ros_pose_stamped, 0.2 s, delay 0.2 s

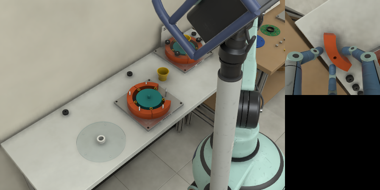R 249 -583 870, 2 14 -99, 93 37 7, 49, tips 0 -32 147, 28 16 147, -28 16 146. Base. Camera -211 755 1932, 42 -55 -72, -79 -61 1
pose: {position: {x: 0.2488, y: -0.5832, z: 0.8699}, orientation: {x: -0.557, y: -0.827, z: -0.063, w: 0.032}}
gripper: {position: 0.0488}
thumb: {thumb_x: 0.0000, thumb_y: -0.0323, thumb_z: 0.1467}
index: {index_x: 0.0279, index_y: 0.0163, index_z: 0.1466}
middle: {middle_x: -0.0283, middle_y: 0.0162, middle_z: 0.1465}
base: {forward: 0.0000, left: 0.0000, turn_left: 0.000}

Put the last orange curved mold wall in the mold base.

pose: {position: {x: 0.2484, y: -0.5837, z: 0.8679}, orientation: {x: -0.558, y: -0.827, z: -0.062, w: 0.032}}
gripper: {position: 0.0343}
thumb: {thumb_x: 0.0000, thumb_y: -0.0203, thumb_z: 0.1467}
index: {index_x: 0.0179, index_y: 0.0103, index_z: 0.1466}
middle: {middle_x: -0.0183, middle_y: 0.0103, middle_z: 0.1465}
base: {forward: 0.0000, left: -0.0001, turn_left: 0.000}
